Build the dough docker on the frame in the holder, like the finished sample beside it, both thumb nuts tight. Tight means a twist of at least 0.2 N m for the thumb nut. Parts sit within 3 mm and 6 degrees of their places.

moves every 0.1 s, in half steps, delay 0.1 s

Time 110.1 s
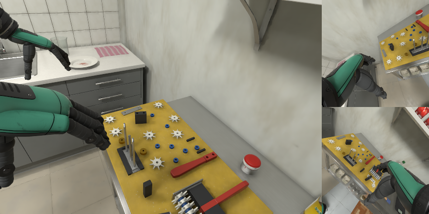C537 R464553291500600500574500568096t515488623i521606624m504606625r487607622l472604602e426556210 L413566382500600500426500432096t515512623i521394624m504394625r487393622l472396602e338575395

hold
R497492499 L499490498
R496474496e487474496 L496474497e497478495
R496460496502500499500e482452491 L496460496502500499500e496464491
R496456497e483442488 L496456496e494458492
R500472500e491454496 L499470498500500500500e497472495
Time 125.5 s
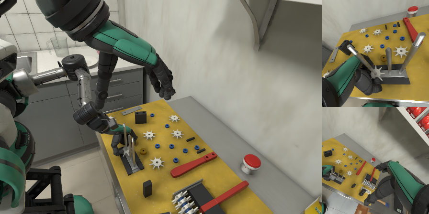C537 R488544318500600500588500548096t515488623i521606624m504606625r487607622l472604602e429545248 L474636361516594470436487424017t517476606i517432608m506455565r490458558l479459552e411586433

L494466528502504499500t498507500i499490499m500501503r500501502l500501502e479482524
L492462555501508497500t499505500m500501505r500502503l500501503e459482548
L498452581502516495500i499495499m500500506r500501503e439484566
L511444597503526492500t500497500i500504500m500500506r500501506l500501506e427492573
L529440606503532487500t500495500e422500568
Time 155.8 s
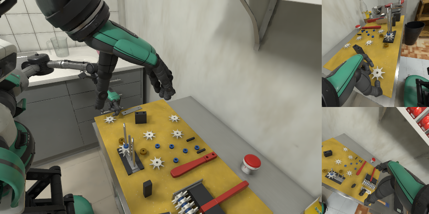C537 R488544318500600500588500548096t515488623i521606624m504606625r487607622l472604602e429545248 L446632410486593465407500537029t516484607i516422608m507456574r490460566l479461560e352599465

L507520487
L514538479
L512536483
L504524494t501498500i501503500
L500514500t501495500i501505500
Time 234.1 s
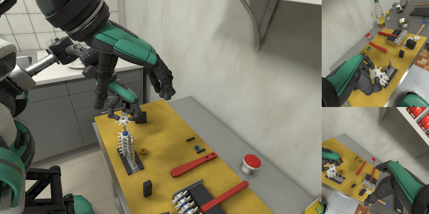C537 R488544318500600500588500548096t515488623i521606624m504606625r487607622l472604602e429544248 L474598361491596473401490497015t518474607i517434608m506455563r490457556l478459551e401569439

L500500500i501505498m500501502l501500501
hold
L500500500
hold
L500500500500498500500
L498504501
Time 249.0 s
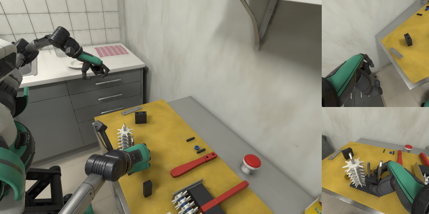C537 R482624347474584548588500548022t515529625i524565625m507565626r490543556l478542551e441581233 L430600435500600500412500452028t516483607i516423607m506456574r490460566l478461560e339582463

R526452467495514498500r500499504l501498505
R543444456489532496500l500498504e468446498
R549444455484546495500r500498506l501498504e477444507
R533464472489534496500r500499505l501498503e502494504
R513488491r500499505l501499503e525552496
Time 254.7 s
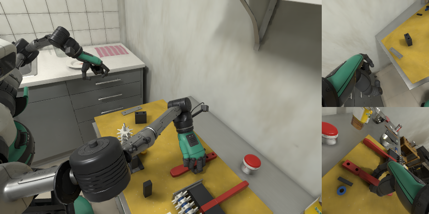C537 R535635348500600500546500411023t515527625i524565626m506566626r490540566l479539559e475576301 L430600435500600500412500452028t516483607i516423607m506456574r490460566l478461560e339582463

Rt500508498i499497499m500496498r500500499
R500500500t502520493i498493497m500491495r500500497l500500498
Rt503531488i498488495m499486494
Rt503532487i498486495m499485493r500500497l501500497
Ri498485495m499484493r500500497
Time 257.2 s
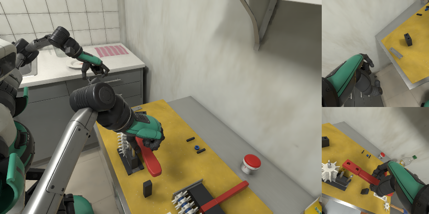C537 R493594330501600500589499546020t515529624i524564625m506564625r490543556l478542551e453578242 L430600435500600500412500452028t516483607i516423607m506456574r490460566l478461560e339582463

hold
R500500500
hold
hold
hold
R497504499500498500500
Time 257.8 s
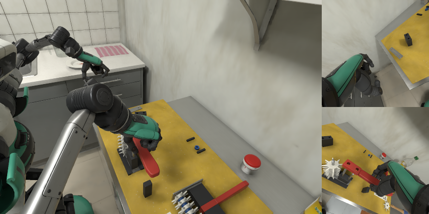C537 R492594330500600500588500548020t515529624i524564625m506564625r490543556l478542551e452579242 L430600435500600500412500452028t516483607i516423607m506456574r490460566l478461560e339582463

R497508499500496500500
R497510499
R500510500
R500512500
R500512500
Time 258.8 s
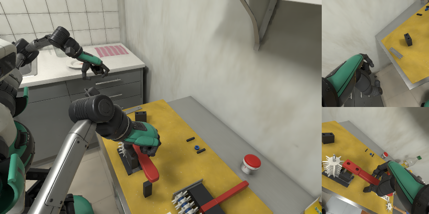C537 R491600330500600500587500549020t515529624i524564625m506564625r490543556l478542551e451582240 L430600435500600500412500452028t516483607i516423607m506456574r490460566l478461560e339582463

R497510499
R497510499
R500506500
R500502500
hold
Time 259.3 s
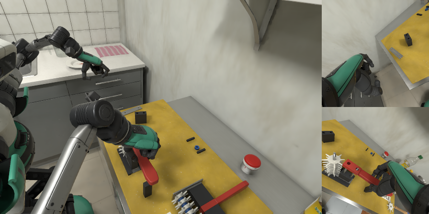C537 R491602330500600500587500549020t516529624i524564625m506564625r490543556l478542551e451583240 L430600435500600500412500452028t516483607i516423607m506456574r490460566l478461560e339582463

hold
R498514501
R498534501
R498558501
R501570502
R499560503
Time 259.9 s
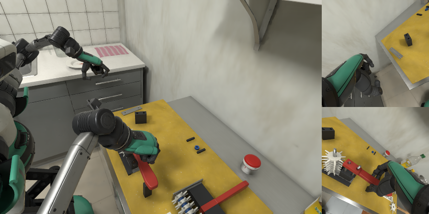C537 R491609330500600500587500549020t515529624i524564625m506564625r490543556l478542551e450586238 L430600435500600500412500452028t516483607i516423607m506456574r490460566l478461560e339582463

R498538501
R498520501
R498512501
hold
hold
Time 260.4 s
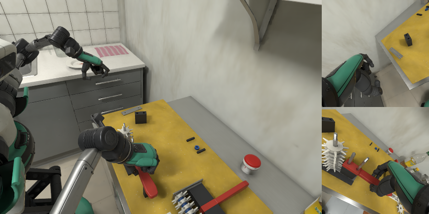C537 R491619330500600500587500549020t515529624i524564625m506564625r490543556l478542551e449590237 L430600435500600500412500452028t516483607i516423607m506456574r490460566l478461560e339582463

hold
Rt501516495i499492497m500492497
R500500500t499500500i500499500m500499500
Rt500499500i500501500m500501500
R498496501t500499500i500502500m500502500
R498480501t500499500i500502500m500502500
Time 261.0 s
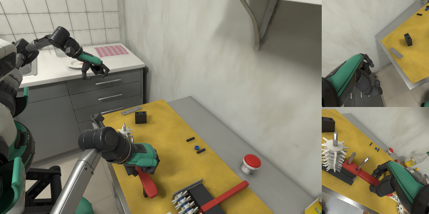C537 R491619330500600500587500549024t515527625i524565625m506566626r490543556l478542551e449590237 L430600435500600500412500452028t516483607i516423607m506456574r490460566l478461560e339582463

R500460500t500498500i500503500m500502500
R501436497t500493500i500507500m500507500r500498504l501498502
R501420497m500506500l500499502
R502414499t500496500r500498507l500499504
R503416501r500500504l500499503e507458514
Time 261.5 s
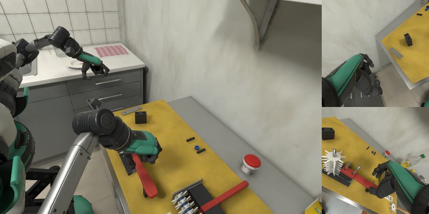C537 R491605330500600500587500549037t515521625i524573625m506573626r490541559l478541553e450586239 L430600435500600500412500452028t516483607i516423607m506456574r490460566l478461560e339582463

R503416501r500500504l501498504
R500420500l501499503
R498450501r500500502l501499504
Rr500500502l500500502
Rr500499501
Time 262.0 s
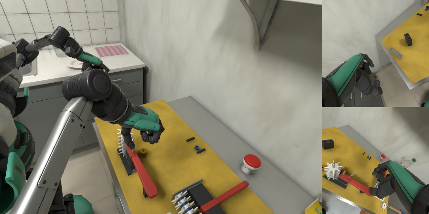C537 R491587330500600500587500549038t515520625i524573625m506573626r490541565l479539559e452576243 L430600435500600500412500452028t516483607i516423607m506456574r490460566l478461560e339582463

Rr500499501l500500501
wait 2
R498500501
R496500506504500503500
R493502517511500508500
R487504531516502514500
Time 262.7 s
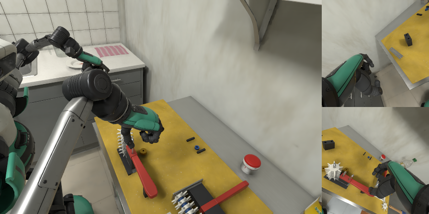C537 R491587331499600502587501549038t515520625i524573625m506573626r490540566l479539560e452576243 L430600435500600500412500452028t516483607i516423607m506456574r490460566l478461560e339582463

R480506544522502521500
R472506556528504529500
R464502567534506537500
R458498577539510546500
R455490583542514557500e513492516
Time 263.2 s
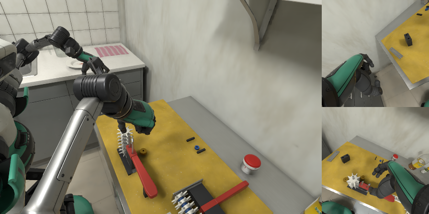C537 R483588346475593525587511547038t515520625i524573625m506573626r490540566l479539560e455576245 L430600435500600500412500452028t516483607i516423607m506456574r490460566l478461560e339582463

R453480589545518567500e513492516
R452468591548522577500e514494520
R459458592548528590500
R472444590545532603500
R488434587544536614500
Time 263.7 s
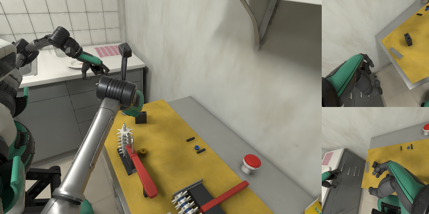C537 R470579371436542564575551542038t515520625i524573625m506573626r490540566l479539560e459574251 L430600435500600500412500452028t516483607i516423607m506456574r490460566l478461560e339582463

R506428580540540623500
R529428571533542633500e521506528
R548434561529540642500e518502527
R565446548527538648500
R574460536522536650500
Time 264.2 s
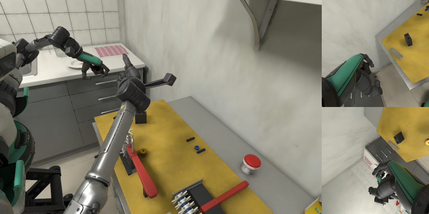C537 R477558391471453584502587550038t515520625i524573625m506573626r490540566l479539560e465575258 L430600435500600500412500452028t516483607i516423607m506456574r490460566l478461560e339582463

R573476526520530651500
R564490515518524652500
R549504509518520652500
R534514505517518648500
R520526504514514643500
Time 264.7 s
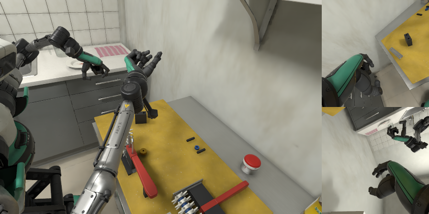C537 R497555396561466572430520569038t515520625i524573625m506573626r490540566l479539560e468577263 L430600435500600500412500452028t516483607i516423607m506456574r490460566l478461560e339582463

R509532500512514635500e503500505
R504538498508518626500e504500507
R504546498500520616500
R507546496497524605500
R508548494489526593500
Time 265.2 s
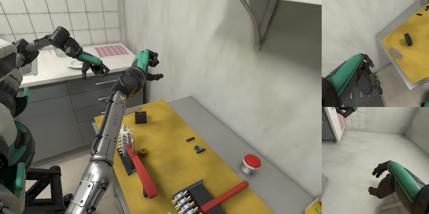C537 R500568396567545559467446578038t515520625i524573625m506573626r490540566l479539560e469576266 L430600435500600500412500452028t516483607i516423607m506456574r490460566l478461560e339582463

R509548491481526579500
R507544487475522566500
R502540486471518557500
R496532484470512551500
R489524483471508544500
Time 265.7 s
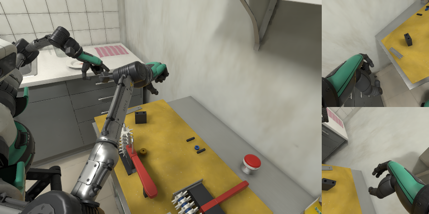C537 R500582392533588534518458589038t515520625i524573625m506573626r490540566l479539560e470571272 L430600435500600500412500452028t516483607i516423607m506456574r490460566l478461560e339582463

R484518481471502539500
R478510484474496533500
R477504485477494530500e499482525
R477500485480492526500e497482521
R478496487484492522500e498486519
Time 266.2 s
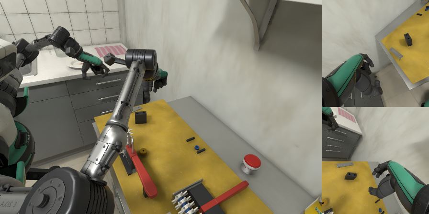C537 R494586386502599512526488596038t515520625i524573625m506573626r490540566l479539560e471568279 L431600435500600500412500452028t516483607i516423607m506456574r490460566l478461560e339582463

R479496490488492517500e500494513
R483494493491492513500e500492513
R488496495493494508500
R494496496496498504500
hold
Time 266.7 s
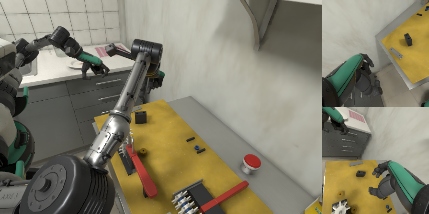C537 R489585384489599503520500598038t515520625i524573625m506573626r490540566l479539560e470566283 L430600435500600500412500452028t516483607i516423607m506456574r490460566l478461560e339582463

hold
R499502503t500501500m500499500
R499512516500498500500t500503499i499499500m500498499
R498526532500494500500t501510498i499496499m500495498r500500498l500500498
R498550546501486502500t500502500i500499500m500499500r499500500l500500499
R500570554502478504500t500506499i500497499m500497499r500500499l500500499
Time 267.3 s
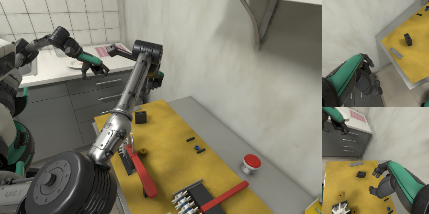C537 R489587387488599502519500598032t515524624i523572625m506571625r490540566l479539559e471566286 L430600435500600500412500452028t516483607i516423607m506456574r490460566l478461560e339582463

R500580558500472504500t500496501i500500501m500501501r500500501l500500501
R500582558500468504500t500496501e511540562
R497578551502470504500m500502501e510536560
R497570544502476504500e506536553
R496554531501482502500e503530537
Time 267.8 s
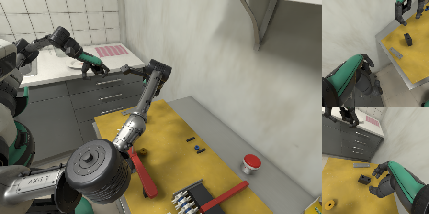C537 R489607401484599498494501600033t515523625i523571626m506571625r490540566l478539560e475576300 L431601435500600500412500452028t516483607i516423607m506456574r490460566l478461560e339582463

R496540520501490502500e503520528
R499524512500496500500
R501512506500498500500
R499506503
hold
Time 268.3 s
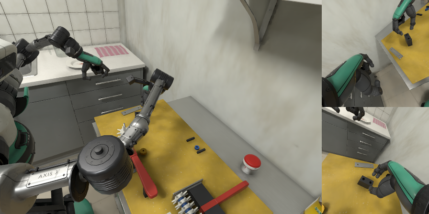C537 R488617407483598497484500599034t515522625i523571626m506571625r490540566l478539560e475581307 L430600435500600500412500452028t516483607i516423607m506456574r490460566l478461560e339582463

hold
hold
hold
R482516496
R468536494
R475546495
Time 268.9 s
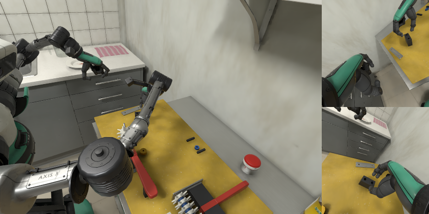C537 R486620407483598497484500599034t515522625i523571626m506571625r490540566l478539560e476582306 L430600435500600500412500452028t516483607i516423607m506456574r490460566l478461560e339582463

R492544497t500504500i500496500m500497500
R500530500t500506500i500493500m500495500
R503514501t500506500i500493500m500495500
Rt500505500i500493500m500495500
Rt500505500i500493500m500495500
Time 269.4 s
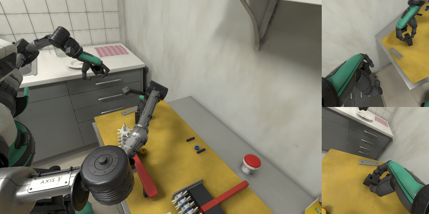C537 R484627406483598497484500599022t515528625i524564626m506566625r490540566l478539560e477586304 L430600435500600500412500452028t516483607i516423607m506456574r490460566l478461560e339582463

Rt500500499i500498499m500495500
R500500500t500502500i500497499m500499500
Rt501511497i499493498m500497498r500500499l501500499
Rt502520494i499490497m500494497r500500497l501500497
Rt502525492i498487496m500491496
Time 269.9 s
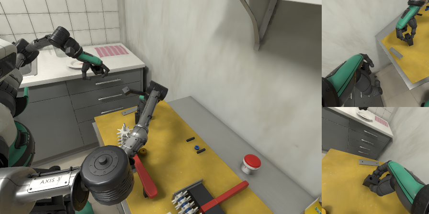C537 R484627406483598497485500599018t515529625i524561626m506563625r490540565l479539559e477586304 L430600435500600500412500452028t516483607i516423607m506456574r490460566l478461560e339582463

R498498501t503523492r500500497l501500497
Rm499490496r500500497l501501497
Rr500500497
R500492500r500500497l500500498
R500480500r500501497l500500498
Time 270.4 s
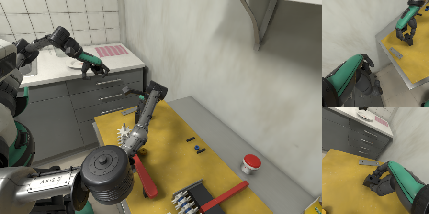C537 R484627406483598497484500599017t515530624i524561626m506563625r490540560l479540554e477586304 L430600435500600500412500452028t516483607i516423607m506456574r490460566l478461560e339582463

R497454495500504500500e496476493
R495430487500510500500e494460479
R497412468502526499500i497487495r500501498l500501499e494448456
R498408447500540500500
R499410422500556500500
